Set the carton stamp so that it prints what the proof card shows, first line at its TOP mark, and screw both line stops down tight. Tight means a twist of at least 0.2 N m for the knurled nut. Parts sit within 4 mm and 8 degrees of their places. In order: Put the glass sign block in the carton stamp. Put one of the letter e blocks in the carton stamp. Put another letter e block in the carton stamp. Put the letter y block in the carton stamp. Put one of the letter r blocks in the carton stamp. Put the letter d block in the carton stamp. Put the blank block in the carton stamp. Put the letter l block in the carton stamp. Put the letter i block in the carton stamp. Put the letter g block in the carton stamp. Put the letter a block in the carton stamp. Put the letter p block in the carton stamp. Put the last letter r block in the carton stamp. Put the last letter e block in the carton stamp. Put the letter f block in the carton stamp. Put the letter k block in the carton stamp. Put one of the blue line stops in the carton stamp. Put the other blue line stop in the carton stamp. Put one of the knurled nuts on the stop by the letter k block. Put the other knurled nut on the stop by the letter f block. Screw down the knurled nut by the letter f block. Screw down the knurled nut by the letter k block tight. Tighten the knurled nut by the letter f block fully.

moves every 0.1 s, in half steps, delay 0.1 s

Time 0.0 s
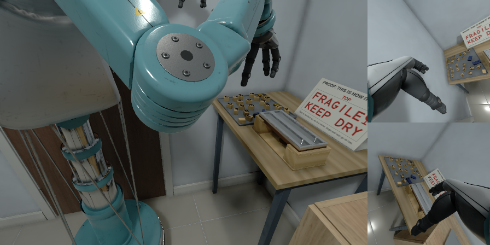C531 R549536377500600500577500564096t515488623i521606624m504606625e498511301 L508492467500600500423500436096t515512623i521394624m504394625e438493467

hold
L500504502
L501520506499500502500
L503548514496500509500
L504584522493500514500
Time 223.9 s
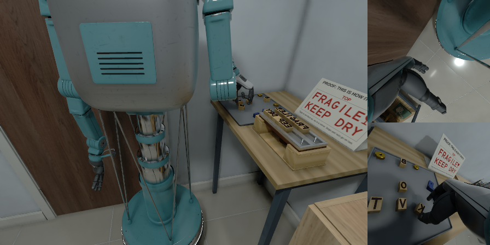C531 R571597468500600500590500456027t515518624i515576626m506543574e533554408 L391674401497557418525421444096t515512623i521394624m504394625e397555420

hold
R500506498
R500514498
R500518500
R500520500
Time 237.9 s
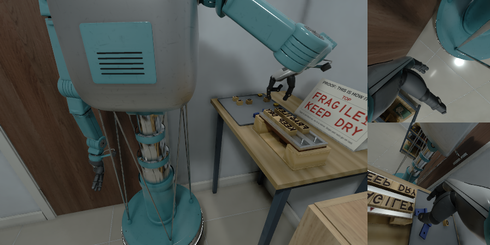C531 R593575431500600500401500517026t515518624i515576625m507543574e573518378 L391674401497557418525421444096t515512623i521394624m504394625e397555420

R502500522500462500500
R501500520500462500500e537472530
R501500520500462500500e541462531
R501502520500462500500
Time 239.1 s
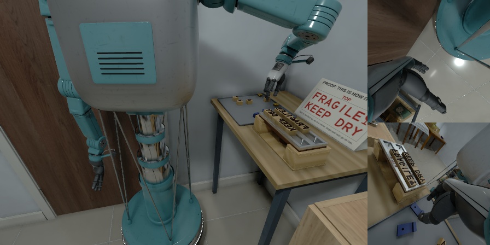C531 R593580445500600499422500437026t515518624i515576625m507543574e593504404 L391674401497557418525421444096t515512623i521394624m504394625e397555420

R502528524500462500500
R500528525500462500500
R498528525500462500500
R498530523500462500500
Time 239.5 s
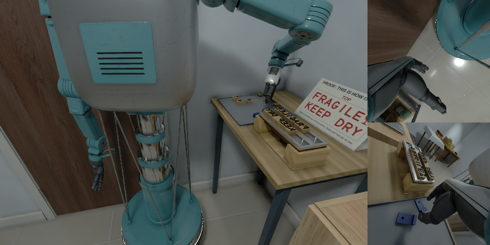C531 R594586451500600499443499418026t515518624i515576625m507543574e593507413 L391674402497557418525421444096t515512623i521394624m504394625e397555420

R499532521502466500500
R500532516502470500500e491522523
R500530508500478498500
R501528504500486498500e495510514
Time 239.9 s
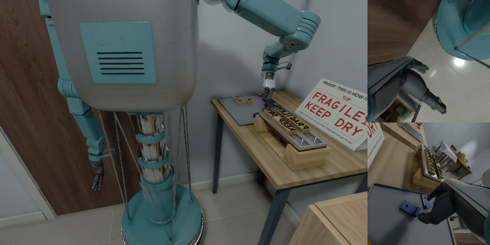C531 R594593455500600500466500406026t515518624i515576625m507543574e591513419 L391674402497557418525421444096t515512623i521394624m504394625e397555420

R500518500500492500500
hold
hold
hold
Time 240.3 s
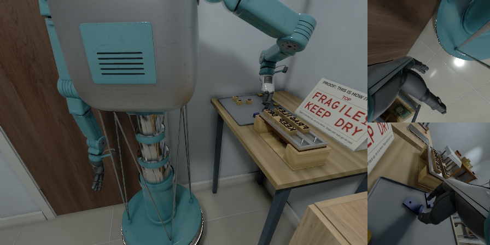C531 R594597455500600499473499404026t515518624i515576625m507543574e590515421 L391674402497557418525421444096t515512623i521394624m504394625e397555419

R500508500
R498516500
R496520501
R498520500
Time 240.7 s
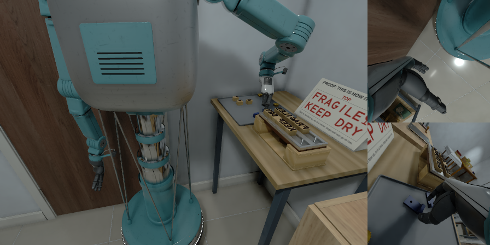C531 R593599455500600499473499404026t515518624i515576625m507543574e590516421 L391674402497557418525421444096t515512623i521394624m504394625e397555419

R498520500
R498516500
R498510500
R500506500
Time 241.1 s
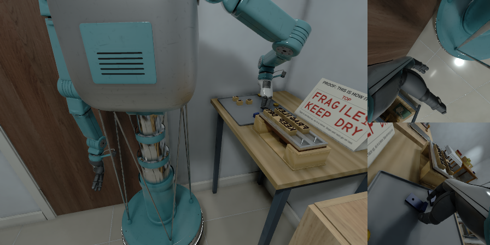C531 R593603456500600499473499404026t515518624i515576625m507543574e588519422 L391674402497557418525421444096t515512623i521394624m504394625e397555419

hold
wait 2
Rt500505500i500496500
hold
Rt500505500i500496500
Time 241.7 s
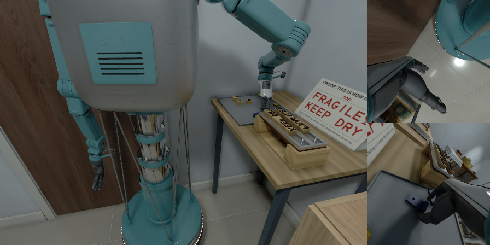C531 R593603456500600499473500404024t515520624i515574625m507543574e588519422 L391674402497557418525421444096t515512623i521394624m504394625e397555419

Rt500504500i500496500
Rt500504500i500496500
Ri500496500
Rt500504500i500496500
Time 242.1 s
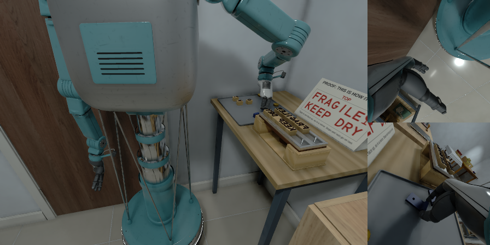C531 R593603455500600499473500404016t515525624i515569625m507543574e588519422 L391674402497557418525421444096t515512623i521394624m504394625e397555419

Rt500504500i500496500
Rt500504500i500496500
Rt500503499i500496499
Rt501511497i502489497m500500497
Rt502518494i503482494
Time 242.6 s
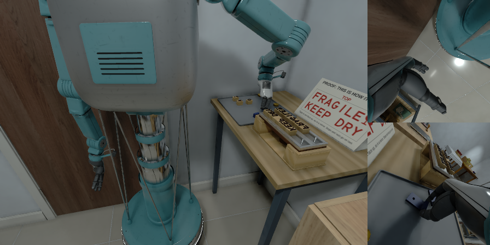C531 R593603455500600499473499404013t515527624i515567625m507543574e588519422 L391674402497557418525421444096t515512623i521394624m504394625e397555419

Rt502520494i503481494m500500497
Rt502520494i503480494m500500497
Rm500500497
Rm500500497
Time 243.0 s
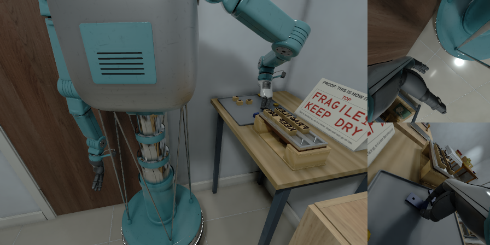C531 R593603455500600499473499404011t515529624i516566625m507543570e588519422 L391674402497557418525421444096t515512623i521394624m504394625e397555419

Rm500500497
R500498500
R500492500m500500497
R500484500
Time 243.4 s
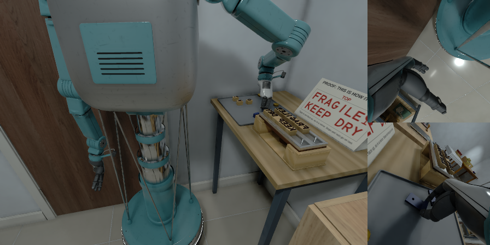C531 R593603455500600499473500404011t515528624i517565625m507544567e588519422 L391674402497557418525421444096t515512623i521394624m504394625e397555419

R500476500m500500497
R500462498
R500444494500504500500
R503436481500510500500t503520494i501481493m500501499
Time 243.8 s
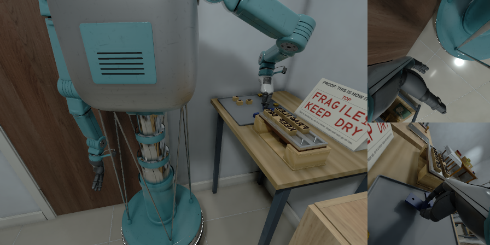C531 R593596455500600500472500404011t515528624i517565625m507544564e590516421 L391674402497557418525421444096t515512623i521394624m504394625e397555419

R503442464500516500500
R501450454500520502500
R499458455500520502500
R496462460499518502500e517342566
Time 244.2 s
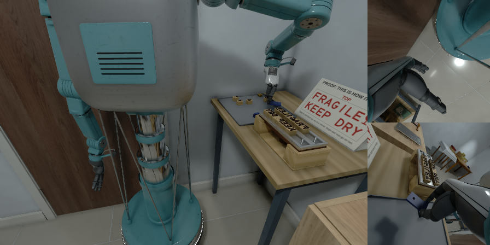C531 R593585447500600500461500408012t516528624i515565625m507544563e596498416 L391674401497557418525421444096t515512623i521394624m504394625e397555419

R493460458499520502500e500356572 Le501500504
R502456450500524500500
R503466433500530500500
R501478425500532500500
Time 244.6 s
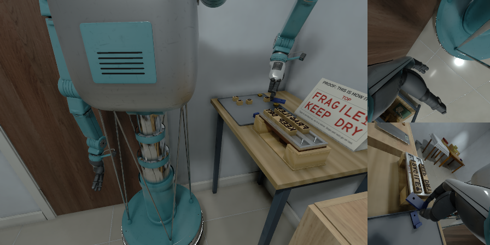C531 R593576438501600500447500415012t516528624i515565625m507544563e597469428 L391674402497557418525421444096t515512623i521394624m504394625e397555420

R499490426500534500500
R499494426500534500500e498478468
R499496424499532502500e499488455 Le500500500
R499496426499532502500e497494441
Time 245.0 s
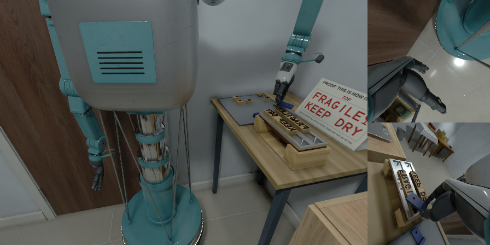C531 R592574422501600500428500431012t516528624i515565625m507544563e595459425 L391674402497557418525421444096t515512623i521394624m504394625e398555422

R499496426498532500500t500520494m500501500e496498427 Le497500488
R499494426500532500500e491498418
R497494424498532500500e487500417 Le501498506
R495496425498534500500e482502416
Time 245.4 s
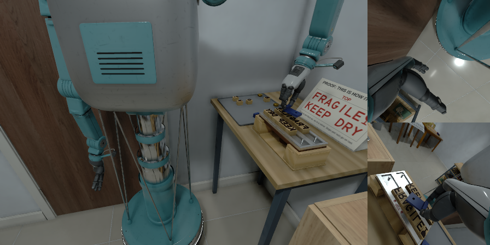C531 R592573406500600500413500450012t515528624i515565625m507545563e594459410 L391674402497557418525421444096t515512623i521394624m504394625e397555419

R495496425498534500500e476504415
R495494425500532500500e470506417
R496494429500530500500e470508423 Le500500498
R495498439500526500500e471510435
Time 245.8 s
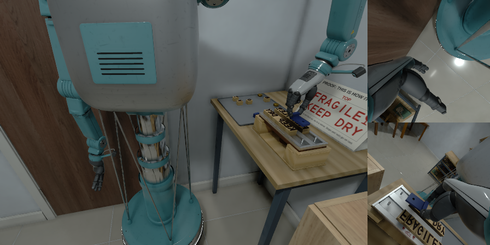C531 R592572390500600499404500472012t515528624i515565625m507545563e590460392 L391674402497557418525421444096t515512623i521394624m504394625e397555419

R495506458498518500500
R498514478498510500500e493518479
R500512492 Le501500504
R500506498
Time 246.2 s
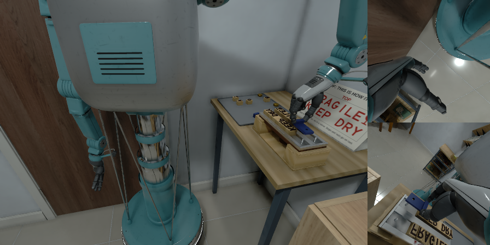C531 R591574383499600499401499484012t515528624i515565625m507545563e586462383 L391674402497557418525421444096t515512623i521394624m504394625e397555419

hold
R500500502
hold
R500506502498498500500
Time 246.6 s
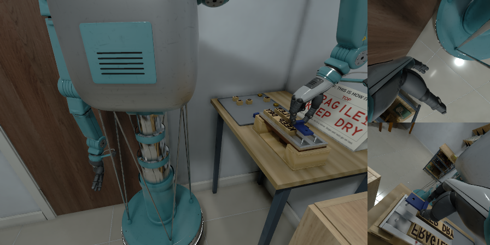C531 R591574382499600499401499484012t515528624i515565625m507545563e586463382 L391674401497557418525421444096t515512623i521394624m504394625e397555420

R499514504494496500500e508512506
R500520506491494498500
R499520504494494500500e508518508
R500518502496496499500
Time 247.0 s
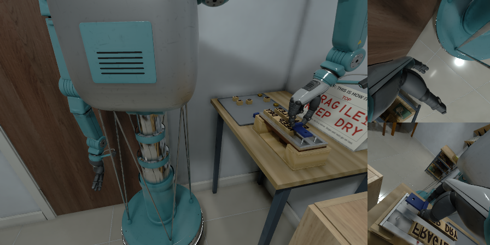C531 R591577383500600495402499481012t515528624i515565625m507545563e587465384 L391674402497557418525421444096t515512623i521394624m504394625e398555421

R502516500
R500512500
R500508500
R500504500
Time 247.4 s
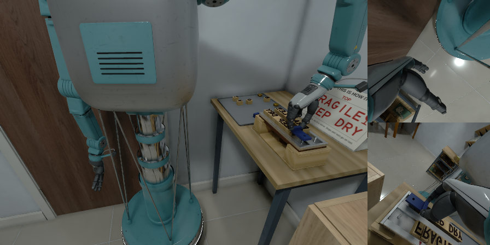C531 R591580383500600493402499480012t515528624i515565625m507545563e589468385 L391674401497557418525421444096t515512623i521394624m504394625e397555420

hold
R500500500
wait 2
R500500498
R497500497
R497500497
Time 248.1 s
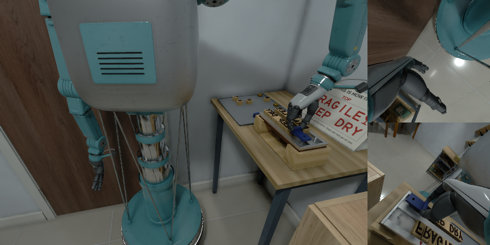C531 R591580383501600493402499480012t515528624i515565625m507545563e589469385 L391674402497557418525421444096t515512623i521394624m504394625e397555420

hold
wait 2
R500502500
R500504500
R500506500
